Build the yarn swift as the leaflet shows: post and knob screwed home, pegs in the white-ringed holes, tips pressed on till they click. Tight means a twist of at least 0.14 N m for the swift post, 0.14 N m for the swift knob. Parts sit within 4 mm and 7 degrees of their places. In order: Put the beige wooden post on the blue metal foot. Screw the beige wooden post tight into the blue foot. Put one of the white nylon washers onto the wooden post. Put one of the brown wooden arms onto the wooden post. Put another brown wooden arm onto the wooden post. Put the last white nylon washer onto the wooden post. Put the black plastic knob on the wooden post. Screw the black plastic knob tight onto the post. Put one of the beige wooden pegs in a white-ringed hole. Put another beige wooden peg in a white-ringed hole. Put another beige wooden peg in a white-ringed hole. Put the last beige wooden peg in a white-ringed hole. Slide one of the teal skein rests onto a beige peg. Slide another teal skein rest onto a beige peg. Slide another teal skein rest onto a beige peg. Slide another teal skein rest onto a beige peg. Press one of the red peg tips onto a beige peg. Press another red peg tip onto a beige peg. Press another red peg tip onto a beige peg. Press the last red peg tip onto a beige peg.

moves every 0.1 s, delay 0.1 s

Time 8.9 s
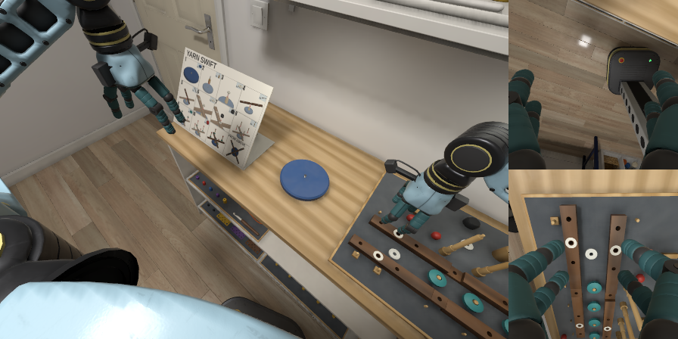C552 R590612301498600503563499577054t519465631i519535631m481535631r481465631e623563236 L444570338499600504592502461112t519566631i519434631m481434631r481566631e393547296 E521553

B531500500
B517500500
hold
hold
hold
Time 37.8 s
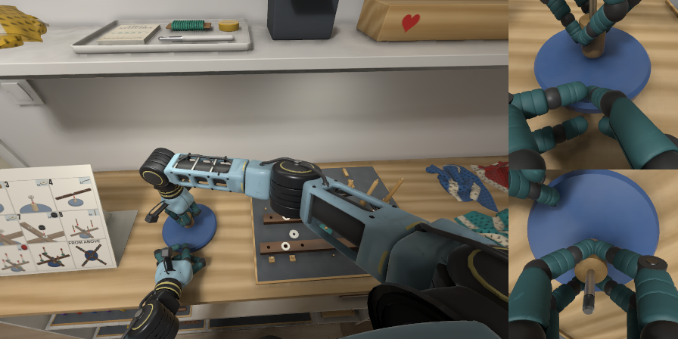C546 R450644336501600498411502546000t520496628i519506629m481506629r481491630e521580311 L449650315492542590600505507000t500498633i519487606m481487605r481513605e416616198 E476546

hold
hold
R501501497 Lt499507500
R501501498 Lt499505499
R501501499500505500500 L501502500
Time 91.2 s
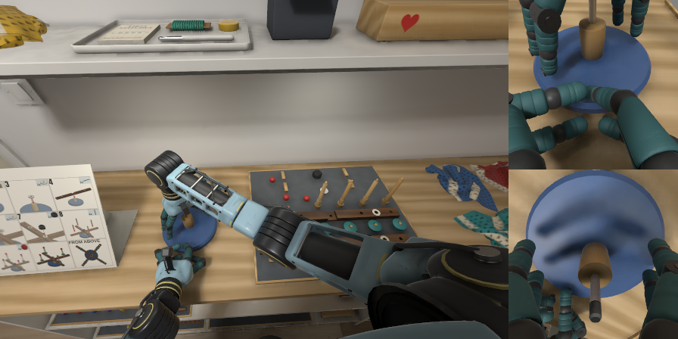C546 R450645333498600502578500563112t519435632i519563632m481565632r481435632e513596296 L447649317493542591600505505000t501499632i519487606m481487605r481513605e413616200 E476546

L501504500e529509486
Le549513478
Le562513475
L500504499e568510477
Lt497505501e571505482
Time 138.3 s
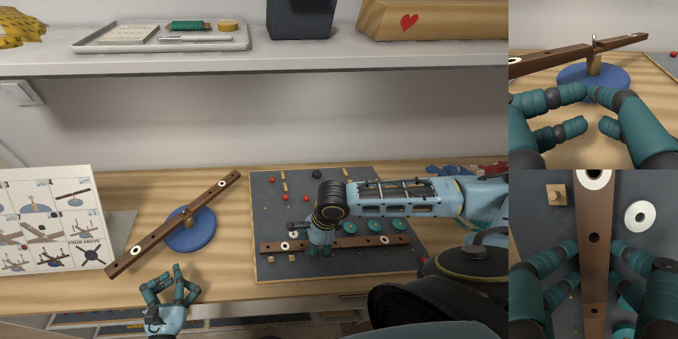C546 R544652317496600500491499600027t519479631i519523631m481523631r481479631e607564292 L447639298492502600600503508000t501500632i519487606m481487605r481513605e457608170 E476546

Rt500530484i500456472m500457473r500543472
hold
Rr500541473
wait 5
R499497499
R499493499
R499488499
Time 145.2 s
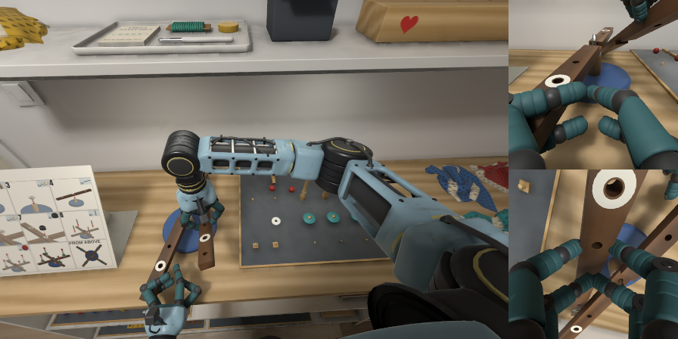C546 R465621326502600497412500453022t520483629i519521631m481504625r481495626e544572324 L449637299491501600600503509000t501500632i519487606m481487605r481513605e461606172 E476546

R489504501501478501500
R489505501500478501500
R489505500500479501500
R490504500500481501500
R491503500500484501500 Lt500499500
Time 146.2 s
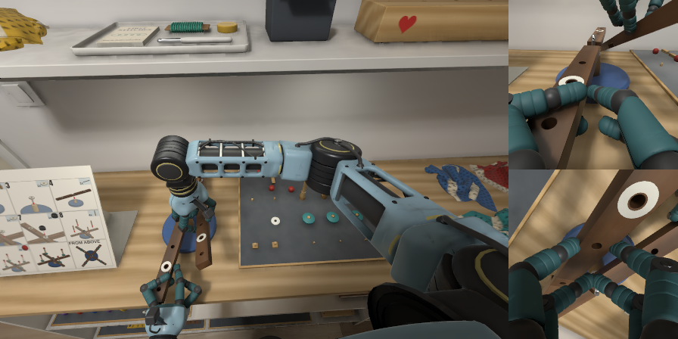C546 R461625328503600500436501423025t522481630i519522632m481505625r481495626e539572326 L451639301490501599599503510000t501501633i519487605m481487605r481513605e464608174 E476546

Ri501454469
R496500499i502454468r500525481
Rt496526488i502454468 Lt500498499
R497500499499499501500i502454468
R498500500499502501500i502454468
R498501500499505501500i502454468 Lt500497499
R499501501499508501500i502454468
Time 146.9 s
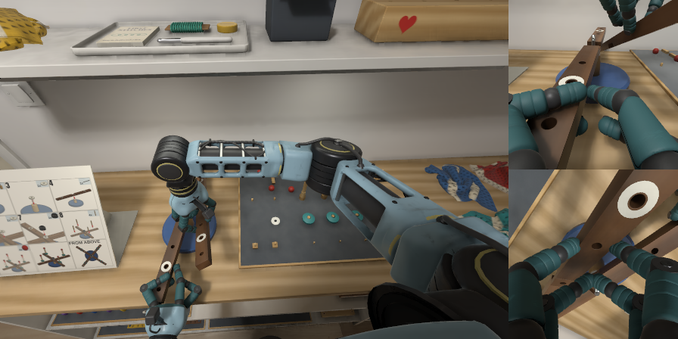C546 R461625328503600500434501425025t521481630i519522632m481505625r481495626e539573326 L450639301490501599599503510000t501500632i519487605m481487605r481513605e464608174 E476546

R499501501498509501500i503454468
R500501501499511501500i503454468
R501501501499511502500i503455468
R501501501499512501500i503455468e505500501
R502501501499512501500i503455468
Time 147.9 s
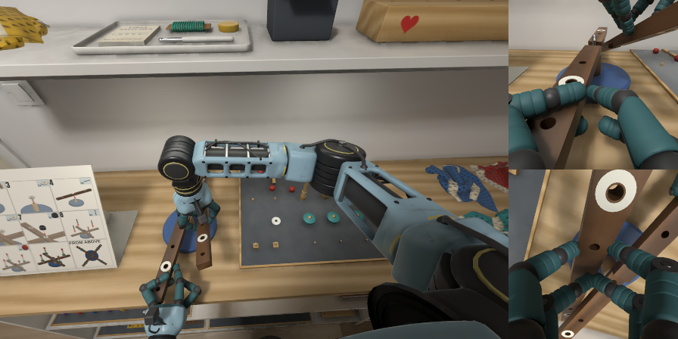C546 R462624328501600498414500449023t518481630i519520630m481505625r481495626e541572323 L449637299492501600600503508000t501500632i519487605m481487605r481513605e460606172 E476546

R504501500500513500500i503457470
R504501499500513500500t501528487i503458471 Lt500497499
R504501499500512500500i503459472 Lt500496498
R503500499500510500500i503459472
R502499500500507500500i502459472 Lt500496499
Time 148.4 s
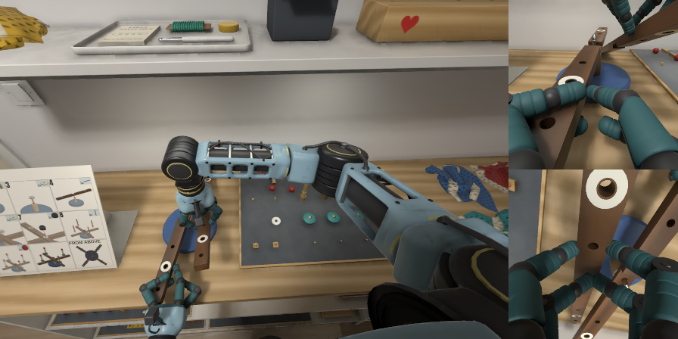C546 R464625328500600498407499463023t518480631i519519630m481505625r481495626e542573323 L449637299492501600600503508000t501500632i519487606m481487605r481513605e460606172 E476546

R501499500i502459472 Lt500496499
Ri502459472
Ri502459472 Lt500497499i500501500
R500499499t500529486i502459472 Li500501499
Ri502459472
Ri502459472
Ri502459472
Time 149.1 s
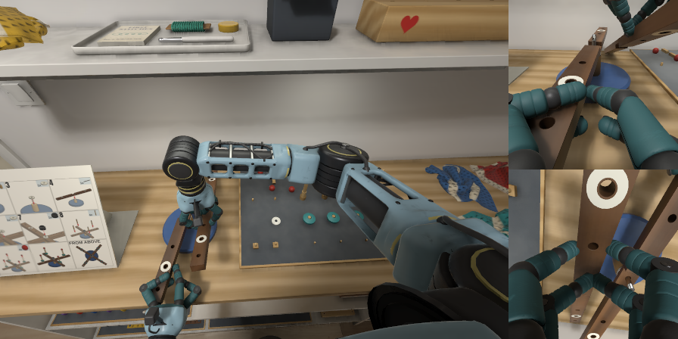C546 R464625329500600498405499469023t518480631i519519630m481505625r481495626e542574323 L449637299492501600600503508000t501499632i519487606m481487605r481513605e460606172 E476546

Ri502459472
Ri502459472
Ri502459472
Ri502459472
R501499499t501529486i502459472
Ri502459472 Lt500498499
Ri501459472
Ri501459473 Li500501499
R501500499i501459473
Ri501459473
Ri501459473
Ri501459473 Lm500500501
R501499499i501459473
R503499499500501500500
R505501499
R509502499501501500500
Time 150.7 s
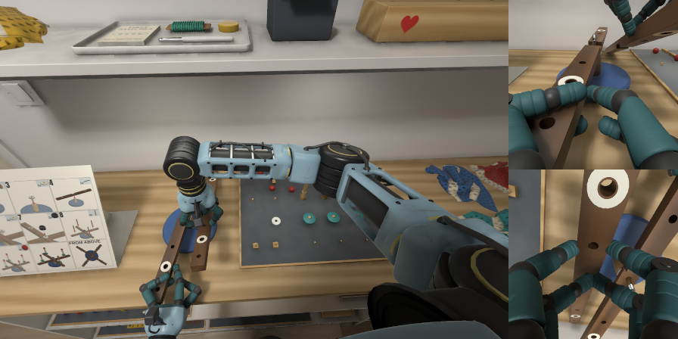C546 R465625329500600498405499469023t518480631i519519630m481505625r481495626e543574323 L449637299492501600600503508000t501499632i519487605m481487606r481513605e460606172 E476546

R512504499501501500500 Lm500501499
R514505499502502500500
R515507500502502500500 Li500501500
R515509500502502500500
R514510500502502500500
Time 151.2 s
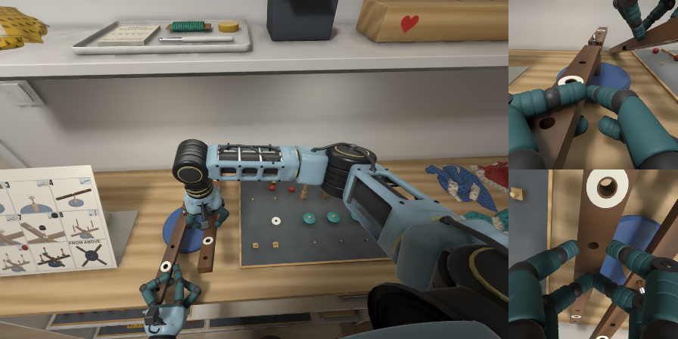C546 R469627329500600499404499470023t518480631i519519630m481505625r481495626e547575323 L449637299492501600600503508000t501499632i519487605m481488606r481513605e460606172 E476546

R512511500503503500500 Lt500498499
R511511500
R510512500503503501500 Lm500500499
R509513500503503501500
R509515500504503501500
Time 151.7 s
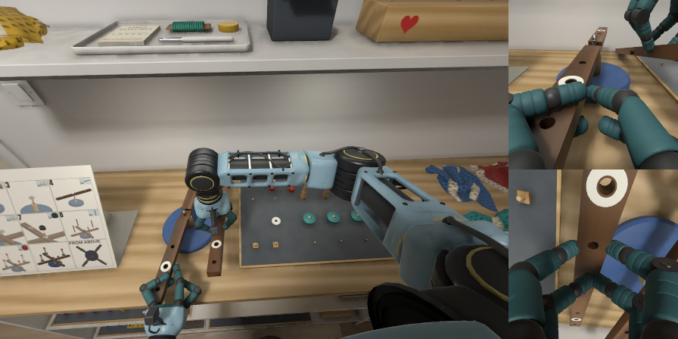C546 R473631329499600503404500473022t518480631i519519630m481505625r481495626e552577323 L449637299492502600600503508000t501500632i519487606m481488605r481513605e460606172 E476546

R507516499 Lm500499500
R506515499503502500500
R505513500502502500500
R503509500
R502506499501501501500 Lm500500501
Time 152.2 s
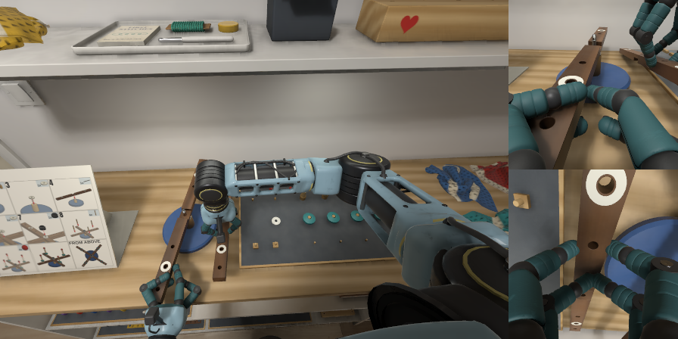C546 R476636330499600507403500476022t518480631i519519630m481505625r481495626e555579322 L449637299491502600600503508000t501500632i519487606m481487605r481513605e460606172 E476546

R501503499
hold
Li500500499
hold
hold
hold
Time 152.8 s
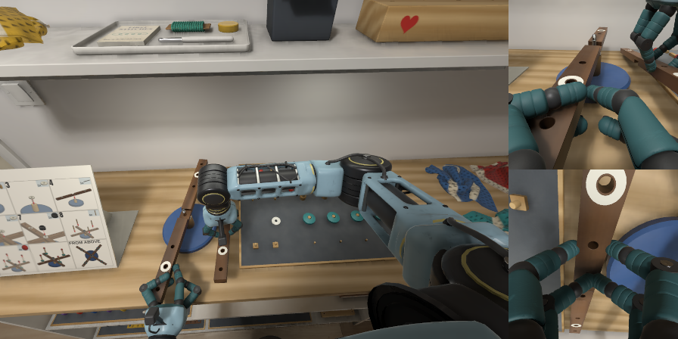C546 R477639330498600508403500477022t518480631i519519630m481505625r481495626e556580321 L449637299491502600600503508000t501499632i519487605m481487606r481513605e460606172 E476546

R500500499
R500502499501500500500
R500504498502500500500 Lt500499500i500501500
R500506498e499499501
R500507498503500500500
R500507499
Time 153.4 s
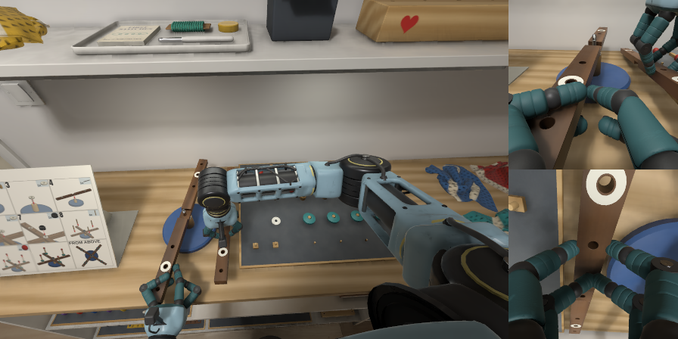C546 R477640330498600509403500477022t518480631i519519630m481505625r481495626e556580321 L449637299491502600600503508000t501500632i519487605m481487606r481513605e460606172 E476546

R500507499503500500500
R500507499502500501500
R500508498502500501500 Lt500498499m500501499
R500508498502500501500
R500508498503500501500
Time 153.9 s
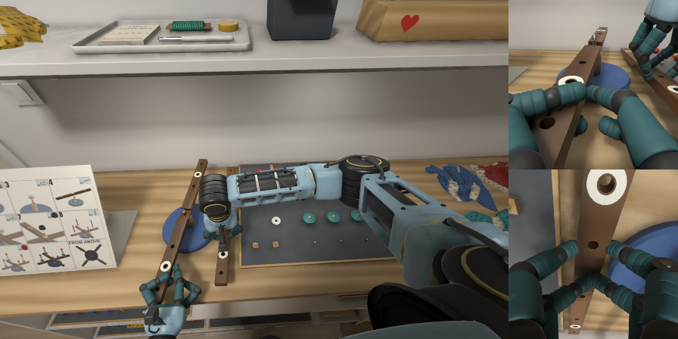C546 R477643330497599513403500477022t518480631i519519630m481505625r481495626e556580321 L449637299491502600600503508000t501500632i519487605m481487605r481513605e460606172 E476546

R500507498
R500507498503500500500
R500507498503499500500
R500508498
R500508498502499501500t500529485i500460474
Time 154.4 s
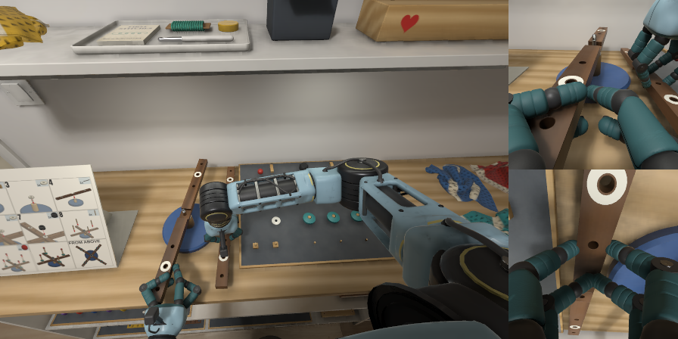C546 R476646329497599517403501477022t519480631i519519630m481505625r481495626e556581320 L449637299491502600600503508000t501500632i519487605m481488605r481513605e460606172 E476546

R500508499502500501500 Lm500500501
R500507499503500501500
R500506499
R500504498
R500503498501500500500
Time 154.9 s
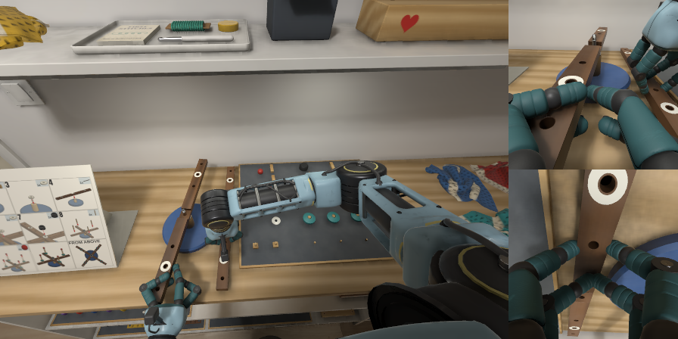C546 R476649329496598520403500476022t519480630i519519630m481505625r481495626e556583320 L449637299491502600600503508000t501500632i519487605m481488606r481513605e460606172 E476546

hold
hold
Li500500501
Lm500499499
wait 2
Rt500516494i500477490m500488493r500514492 Li500500499
R500500499t500499500i500499500m500499500r500499500
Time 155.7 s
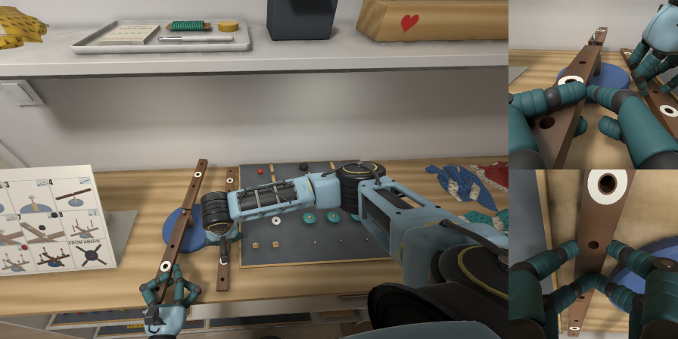C546 R476650329496598521403501476022t518480630i519519630m481505625r481495626e556583320 L449637299491501600600503508000t501500632i519487606m481487605r481513605e460606172 E476546

Rt500498500i500502500m500502500r500498500
Rt500496500i500504500m500504500r500496500 Lm500501500
Rt500493500i500508500m500513502r500488502
Rt500492500i500509500m500516504r500485504 Lm500501501
Rt500495500i500504500m500516504r500484504
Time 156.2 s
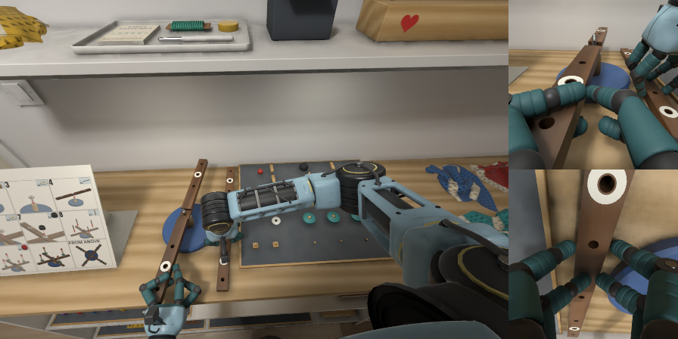C546 R476650329496598520403501476032t518476631i519524630m481510626r481490626e556583319 L449637299491501600600503508000t501499632i519487605m481487605r481513605e460606172 E476546

Rt500499500m500511503r500484504
Ri500499501m500507502r500484504 Li500501500
Rm500504501r500484503
Rm500503501r500484503
Rr500487502
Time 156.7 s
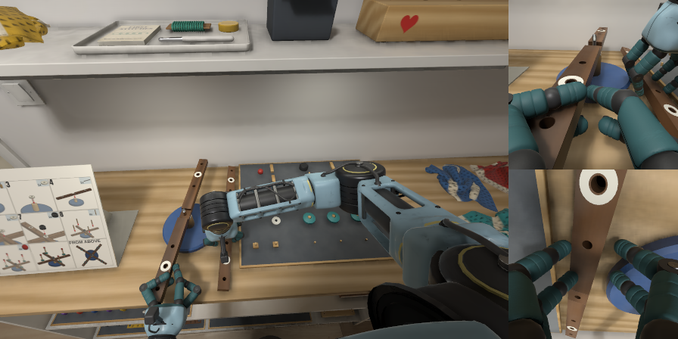C546 R478651331496598521403501475040t518471631i519528631m481526631r481472631e557585323 L451638301490501600599503510000t501500632i519487606m481487606r481513605e464608174 E476546

Rr500500501 Lt500499500
Rm500503501r500506500
Rr500507499 Lm500500499
R500500499m500504501r500505499
R500500498499501500500m500505501
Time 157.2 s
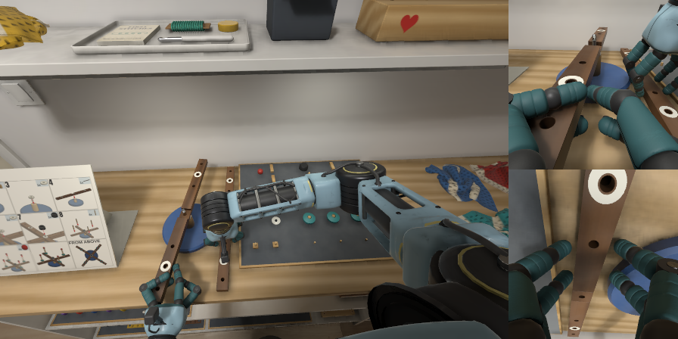C546 R478651331495598520403501475040t518471631i519528631m481526631r481470632e557585322 L451638301490501600599503510000t501500633i519487606m481488606r481513605e464608173 E476546

R501500496498503500500
R501500493496504499500m500505501
R501499491494506499500m500506501
R501499490493507499500 Lt501499499
R502499491492508499500
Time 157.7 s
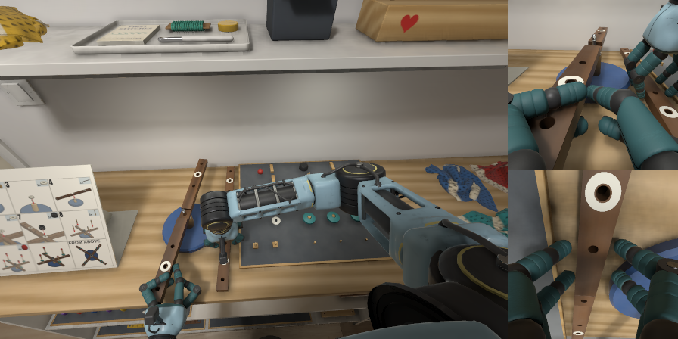C546 R477650327497599516402500481040t518471631i519528631m481529631r481472631e555584319 L449637299491501600600503509000t501500633i519487606m481488605r481513605e460606172 E476546

R502499491492508499500
R502501492491507499500m500499500 Lm500499501
R502502492491506499500m500497500 Lt500498499
R501504494491505500500m500497499 Lt500497499
R501506495491504500500
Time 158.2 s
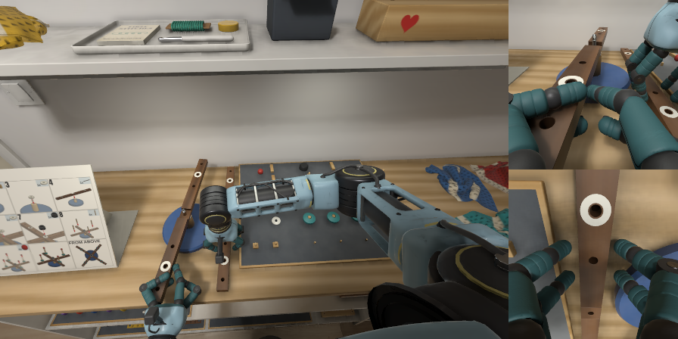C546 R478650324499600505400500490040t518471631i519528631m481530632r481472631e555585319 L449637299491502600600503509000t502500632i519487606m481487606r481513605e460606172 E476546

R501506496492504500500 Lt500497499
R501505497
hold
hold
R500500499499500500500
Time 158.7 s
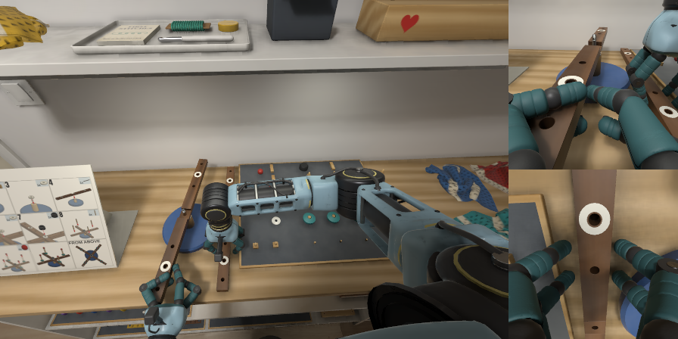C546 R478653323499600497400499495040t518471631i519528631m481528631r481472631e555586318 L449637299491502600600503508000t501499632i519487606m481487606r481513605e460606172 E476546

R500500499 Li500500499
hold
Lm500501499
Rt500503500i500496500m500497500r500504500
Rt500504500i500495500m500496500r500505500 Lt499498500
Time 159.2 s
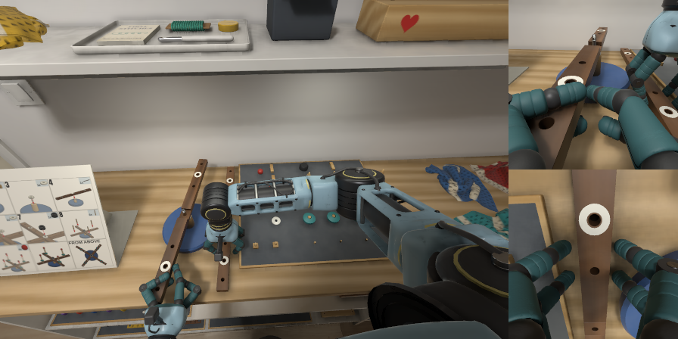C546 R478653323499600496400499495040t518471631i519528631m481528631r481472631e555586318 L449637299491502600600503508000t501499632i519487605m481487606r481513605e460606172 E476546

Rt500504500i500495500m500496500r500505500
Rt500504500i500495500m500496500r500505500
Rt500504500i500495500m500496500r500505500 Lt500499500i500501500
Rt500504500i500499500m500496500r500505500
Rt500504501i500501500m500496501r500505500
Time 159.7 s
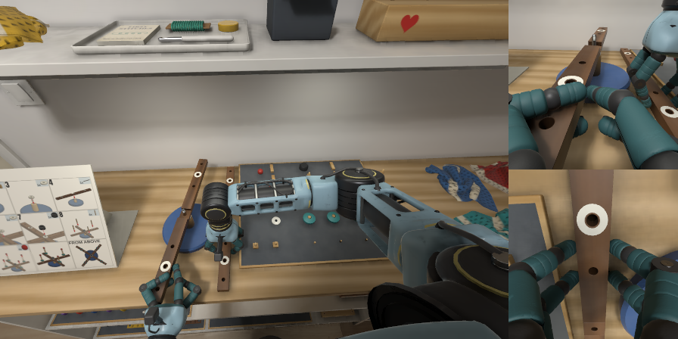C546 R478653323499600496400499495028t518478631i519522631m481523631r481478631e555586318 L449637299492501600600503508000t501500633i519487605m481488605r481513605e460606172 E476546

Rt500499500i500498499m500500501r500501499 Lt500499499
Rt500509497i500482494m500485495r500516495 Lm500500501
Rt500521491i500465483m500467484r500532484
Rt500531484i500455470m500455470r500544471 Lt500499499
Rm500457471 Lt500498499
Ri500457471m500458472
Rt500529485 Lt500498499
hold
hold
Lm500500499
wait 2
R500496499 Lt500498499i500500501
R500493499
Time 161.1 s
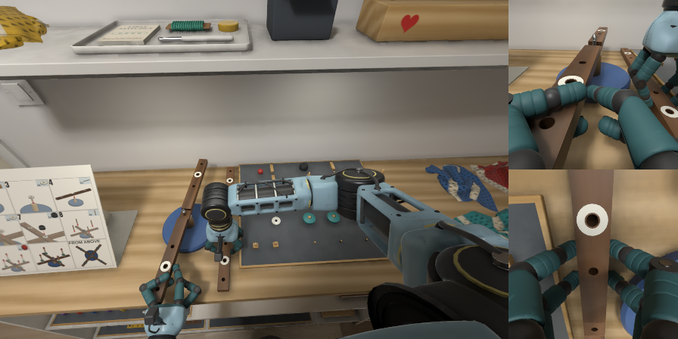C546 R478653323499600496400499495023t518480630i519519631m481520631r481481630e555586318 L449637299491502600600503509000t501500632i519487605m481487605r481513605e460606172 E476546

R500488499
R501484499
R502480499
R502479500
R501483499
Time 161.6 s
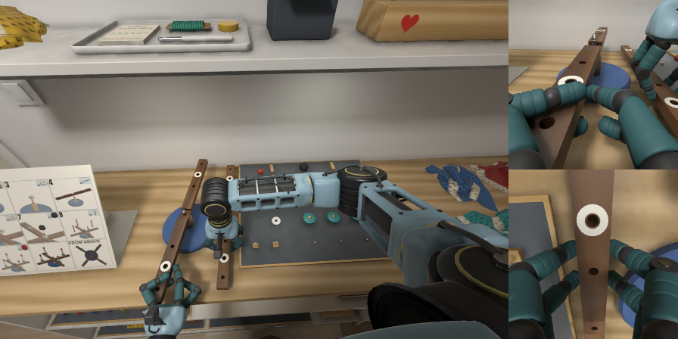C546 R478648322499600496400499494023t518480630i519519631m481520631r481481631e556585319 L449637299491501600600503509000t501500632i519487606m481487605r481513605e460606172 E476546

Li500500499m500500501
hold
hold
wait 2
R501496499501500500500
R501492499
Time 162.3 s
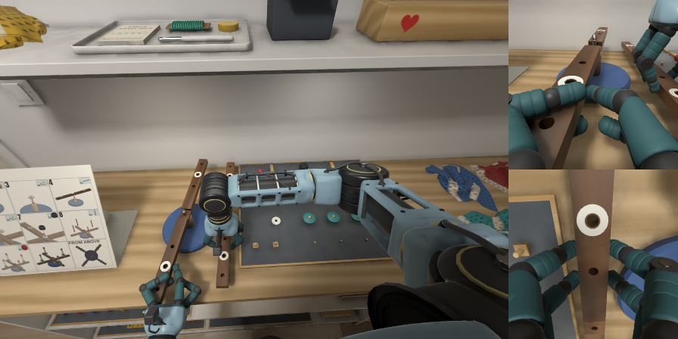C546 R479645322499600496400499495023t518480630i519519631m481520631r481481631e556584319 L449637299491502600600503508000t501500632i519487605m481487606r481513605e460606172 E476546

R501484499 Lm500500499
R500476499 Li500501500
R500469500501499500500
R500463500t500528486m500458471e498484507
R500460499501499499500 Lt499498500
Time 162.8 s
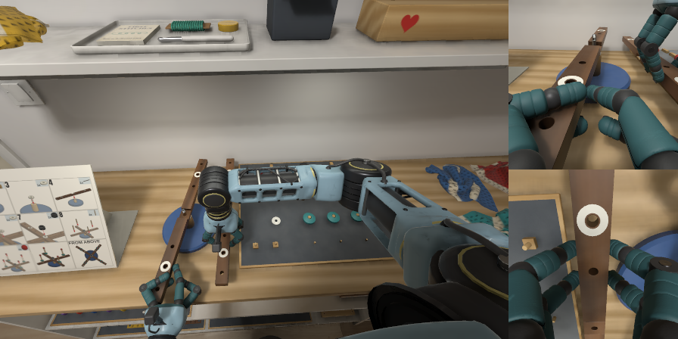C546 R479640322499600496400499495023t518480630i519519631m481520631r481481631e556582320 L449637299491502600600503508000t501500632i519487605m481487605r481513605e460606172 E476546

R501458499501499499500
R501461498
R500465499 Lt500499500
R500473499501499500500
R500480499
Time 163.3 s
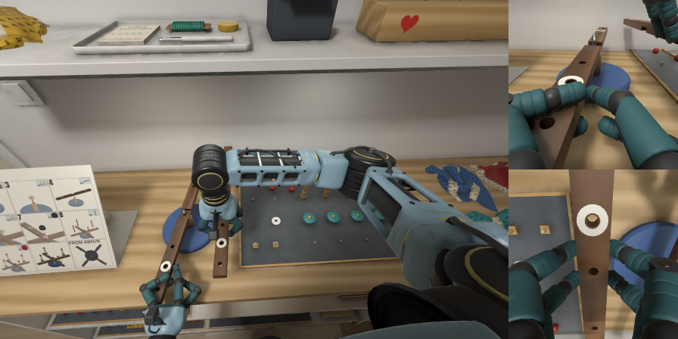C546 R479624322500600497400499493023t518480630i519519631m481520631r481481631e556576323 L449637299491501600600503508000t501500633i519487605m481487605r481513605e460606172 E476546

R500488499 Lt500498499
Lm500500501
hold
R500498499 Lt500499499
hold
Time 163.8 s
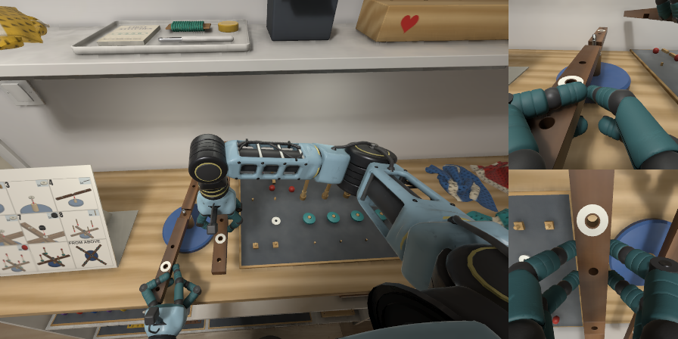C546 R479619322500600497400499492023t518480630i519519631m481520631r481481631e555574323 L449637299491501600600503508000t501500633i519487605m481487606r481513605e460606172 E476546

Lt501500499
Lt501498499
L499500499i500500501
L498500498500501500500t500498499m500500499
L495499497500503500500t500498499
L492499495500505500500
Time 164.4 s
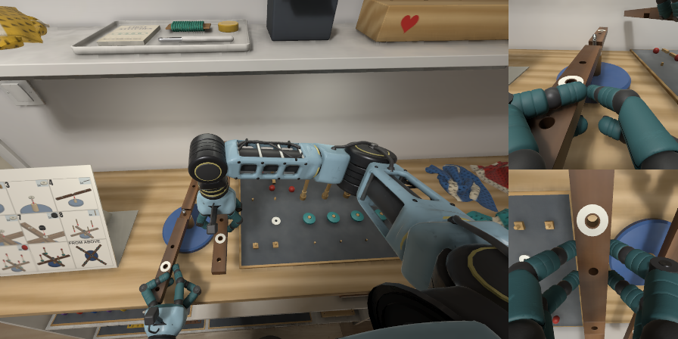C546 R479619322500600497400499493023t518480630i519519631m481520631r481481631e555574323 L449637299492502600600503508000t502500632i519487606m481487606r481513605e460606172 E476546

L489500494500507500500
R500499499 L487500493500508500500t500498499i500500499
L486500492500509500500t500498499
L485500493500509500500t500497499
L484500493500509500500
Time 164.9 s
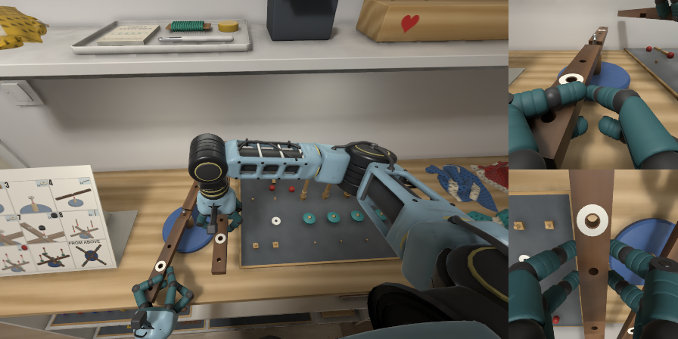C546 R479619322500600497400499493023t518480630i519519631m481520631r481481631e555574323 L446637298499502600600503501000t502499632i519487606m481487605r481513605e448607169 E476546

L484500494500509500500
Rm500457470 L484500495500509500500t500499500m500500501
L485500495500509500500
L485500496500509500500t500502501
L484499496500509500500
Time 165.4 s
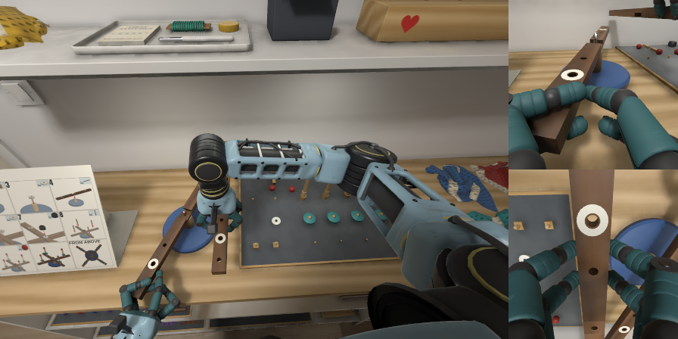C546 R479619322500600497400499492023t518480630i519519631m481520631r481481631e556574323 L440637296512502599599503488000t501497631i519487605m481487605r481513605e432605169 E476546

L483499497500509500500t500502501
L483499497500509500500
L483499498500509500500t500501500
L483500498500509500500
L483499499500509500500
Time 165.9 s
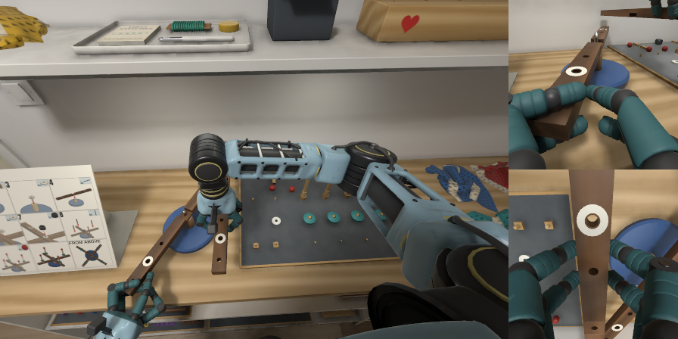C546 R479619322500600497400499493023t518480630i519519631m481520631r481481631e556574323 L434637295525502597597503475000t501499632i519487605m481487606r481513605e417601171 E476546

L483499499500510501500
L483499500500510501500
L483499501500509500500
L483499502500509500500
L483499502500509500500
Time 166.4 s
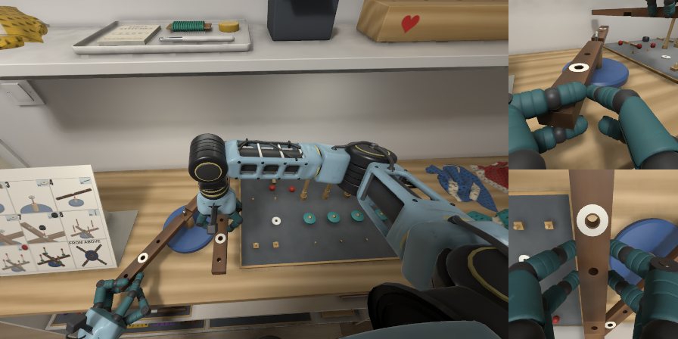C546 R479619322500600497400499492023t518480630i519519631m481520631r481481631e556574323 L429637295536502593593503464000t501500632i519487605m481487606r481513605e406596176 E476546

L482499502500509500500
L482499502500509500500
L483500503500508500500
L486500503500508501500
L489500502500506501500
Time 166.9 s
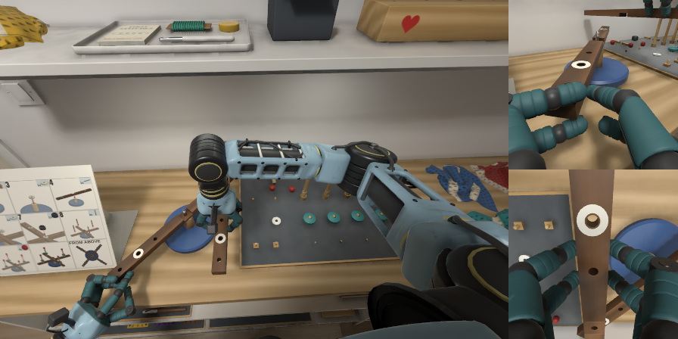C546 R479619322500600497400499492023t518480630i519519631m481520631r481481631e556574323 L422637297548501588588503452000t501500632i519487605m481487606r481513605e398593182 E476546

L493499501
L496499501500502500500
hold
hold
hold
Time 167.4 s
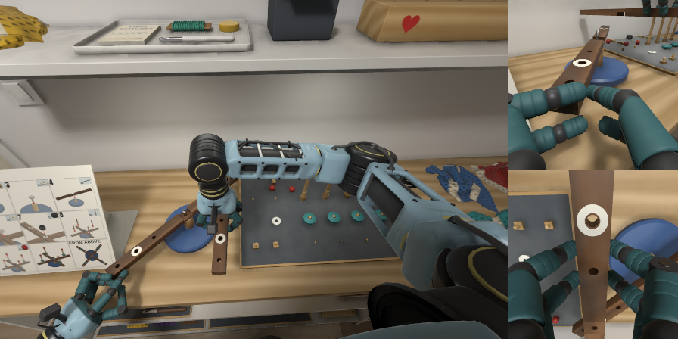C546 R479619322500600497400499492023t518480630i519519631m481520631r481481631e556574323 L419637297553502585585503447000t501500632i519487605m481487606r481513605e395592185 E476546

L501499499
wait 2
R501499499500499500500 L499499496
R500499499500498500500 L497499493
R499499499500495500500 L495499486
R498499499501493500500 L494499481
